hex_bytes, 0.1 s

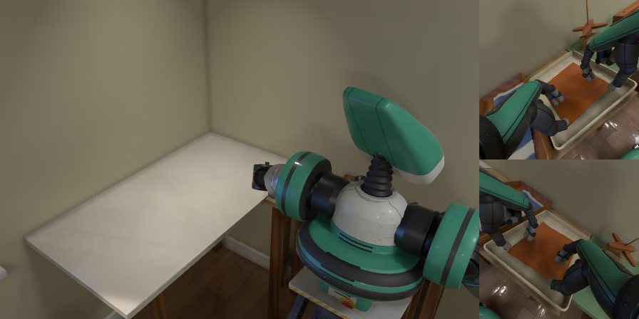R 630 1020 1148, -25 96 9, 42 2 91, 37, tips 15 21 124, 24 73 126, 6 73 125, -10 41 64, -21 39 59. L 536 1019 1220, 16 97 -21, -76 -2 -65, 36, tips 15 -21 124, 24 -73 126, 6 -72 125, -10 -41 65, -22 -40 58. Base. Camera 1072, 0 51 86, 100 0 0

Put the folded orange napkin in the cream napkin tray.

8027FB7FC8008008009DF8008008008008008008008008008008008008017FE80C8008067FB7EE7FD8059FA800800800800800800800800800800800800800800800800800800
